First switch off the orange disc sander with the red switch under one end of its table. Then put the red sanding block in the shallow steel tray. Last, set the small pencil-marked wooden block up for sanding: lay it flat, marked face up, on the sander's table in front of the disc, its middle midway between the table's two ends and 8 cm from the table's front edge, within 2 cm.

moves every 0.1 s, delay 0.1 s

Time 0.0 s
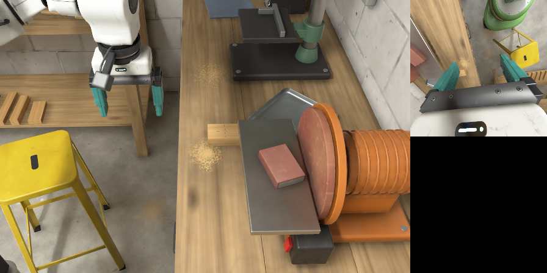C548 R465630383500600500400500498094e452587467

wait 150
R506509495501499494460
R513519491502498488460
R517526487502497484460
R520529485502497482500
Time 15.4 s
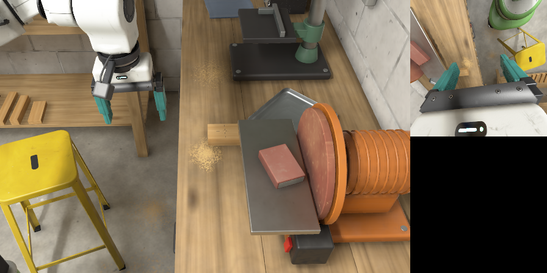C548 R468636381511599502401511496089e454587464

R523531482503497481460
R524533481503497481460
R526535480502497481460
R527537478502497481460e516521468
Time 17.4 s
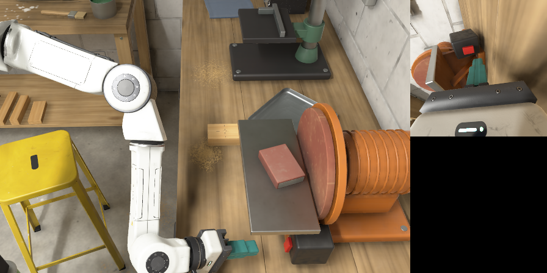C548 R531701348591533525468594492000e461634402

R514505503
hold
hold
hold
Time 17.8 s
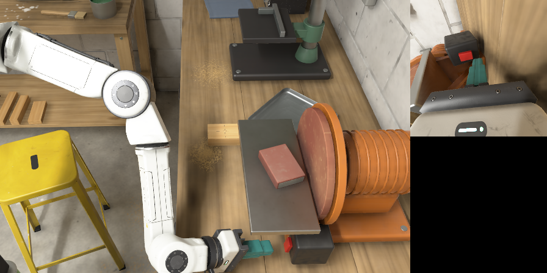C548 R536703349591533524468594492000e460635401

hold
hold
R500500500
hold
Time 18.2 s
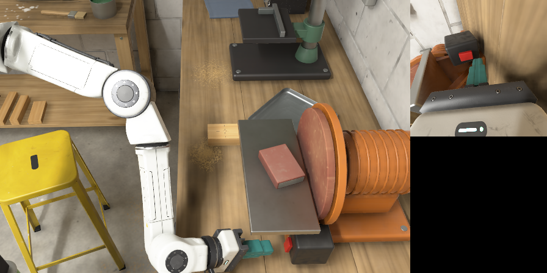C548 R536703349591533524468594491000e461635402

hold
hold
hold
R501499500
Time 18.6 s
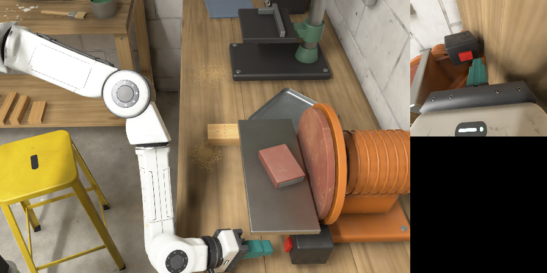C548 R536703349591533524468594491000e461635402

R504499500
R505499501
R505499501
R505498501
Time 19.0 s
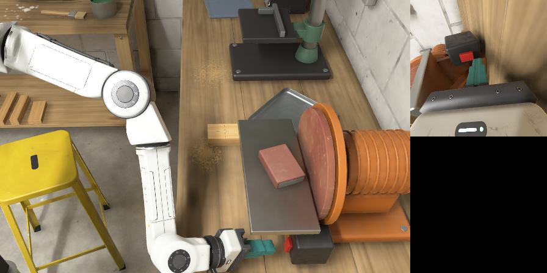C548 R538703350591533524468594491000e460636401

R506498500
R506499500
R505500500
R505500500
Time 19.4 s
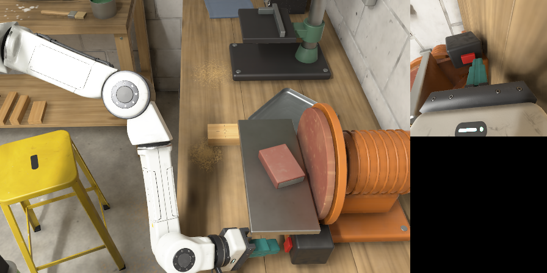C548 R540702350591533524468594491000e460636401

R505499500
R505499500
R505500500
R505500500
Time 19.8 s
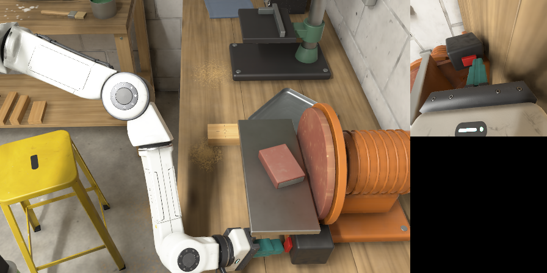C548 R542702350591533524468594491000e460636400

R506499500
R506498500500500499500
R499499500
R498499500500500500500
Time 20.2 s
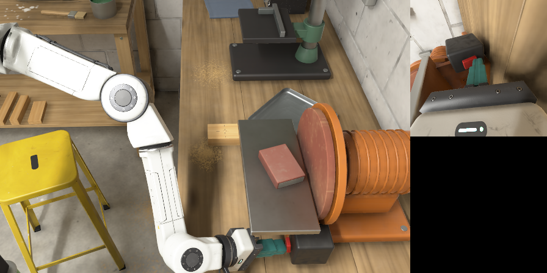C548 R543702350591533524468594491000e460637400

hold
hold
hold
hold
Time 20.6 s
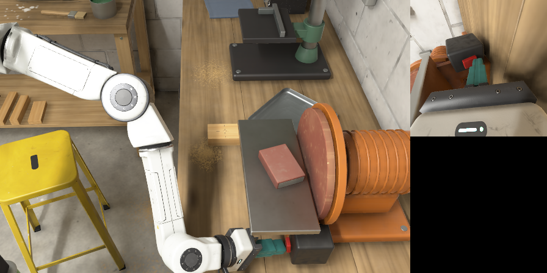C548 R543702350591533524468594491000e460636400

hold
hold
hold
hold
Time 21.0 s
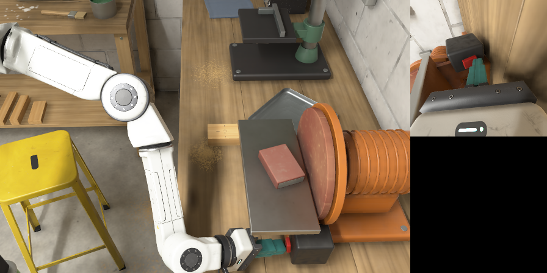C548 R543702350591533524468594491000e460636400

hold
hold
hold
hold
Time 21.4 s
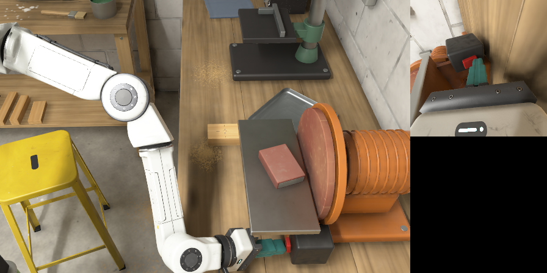C548 R543702350591533524468594491000e460636400

hold
hold
hold
hold
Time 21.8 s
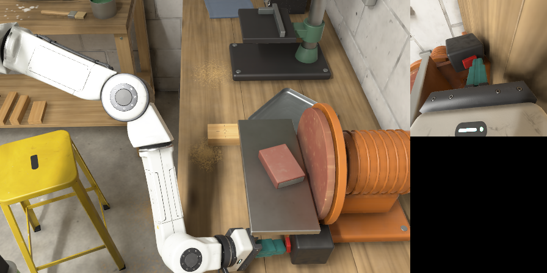C548 R543702350591533524468594491000e460636400

hold
hold
hold
hold
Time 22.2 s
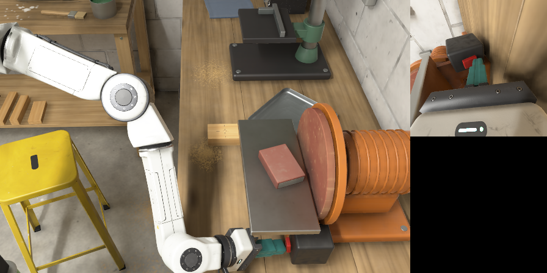C548 R543702350591533524468594491000e460636400

hold
hold
hold
hold
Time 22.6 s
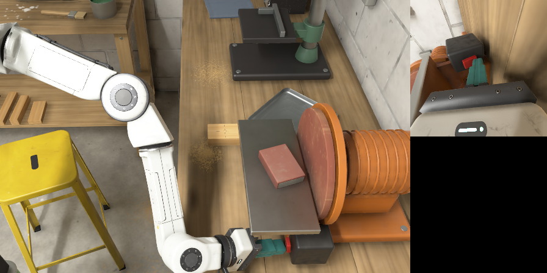C548 R543702350591533524468594491000e460636400

hold
hold
hold
hold
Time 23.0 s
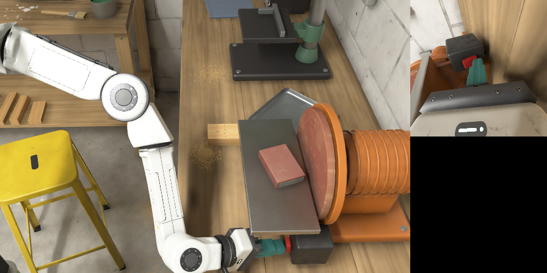C548 R543702350591533524468594491000e460636400

R488498500500500499500
R474496499
R462490495
R456482493499500501540
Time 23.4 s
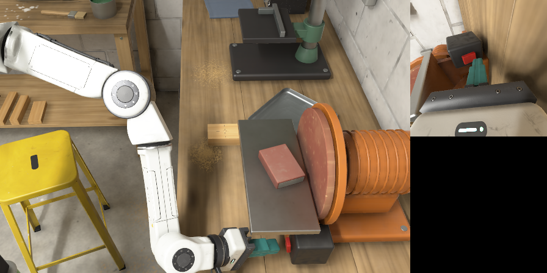C548 R536701349592532524469595492000e461634403

R454476499496501505540
R456472508494502509540e511470531
R462471518491503512540
R468471523489503514540
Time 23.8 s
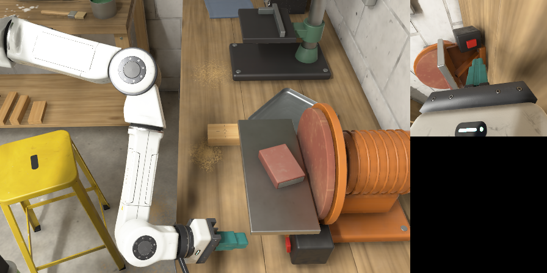C548 R517691350589542519460591486008e465622416

R474472527489503515540
R478473526489504515540
R485475526489504516540
R491476526489504516540
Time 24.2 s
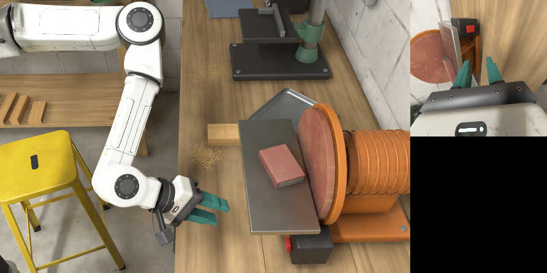C548 R506678363576565504438574474049e465612441

R498478526488504516537e484479557
R505479526488504516500e481480553
R513481526488504515500e479483548
R519482526488504515500
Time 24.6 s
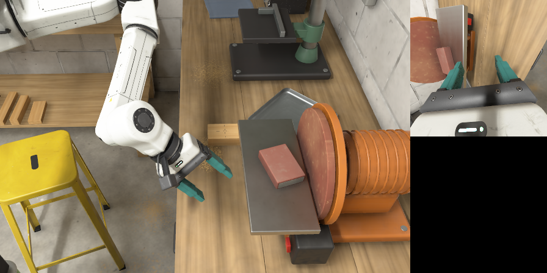C548 R507670372562578490424556468080e458603463

R526484526489504515500
R531485526489504515500
R534486526488504515500
R536486526488504515500
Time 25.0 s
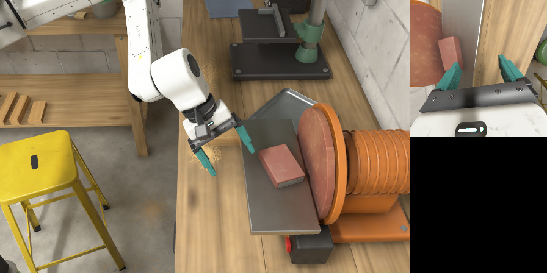C548 R520663385539587471411529465086e451599474

R535485525489504515500
R533486523489504514500
R526488518491503512500
R519492513493502509500
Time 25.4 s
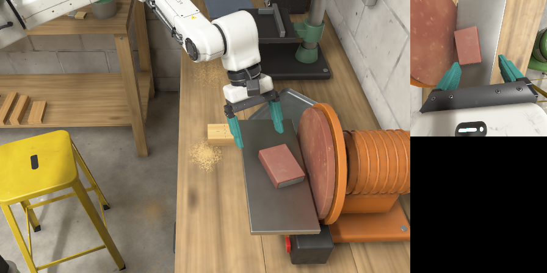C548 R533658394522587456406507467086e453603471

R510495507
R503499503499501501500
hold
hold
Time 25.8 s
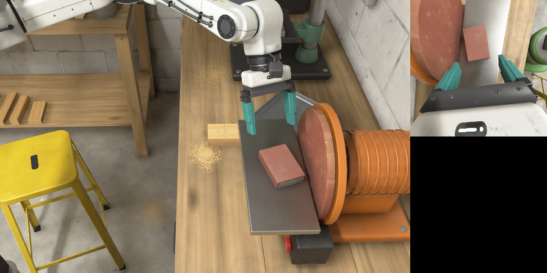C548 R537656397516586452405500469086e454604470

hold
hold
hold
hold
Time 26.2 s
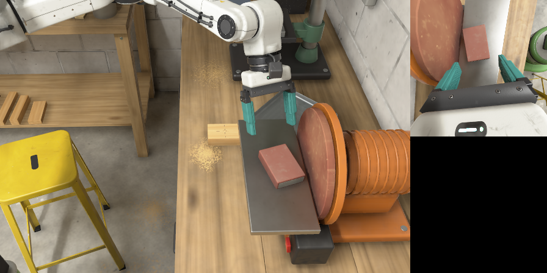C548 R537656397516586452405500469086e454604470

hold
hold
hold
hold
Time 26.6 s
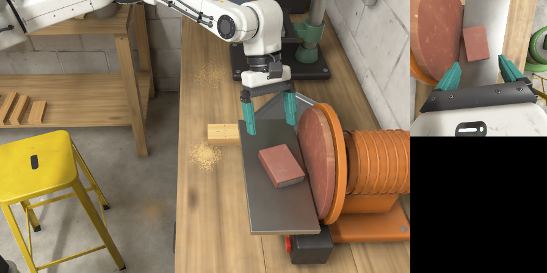C548 R537656397516586452405500469086e454604470

hold
hold
hold
hold
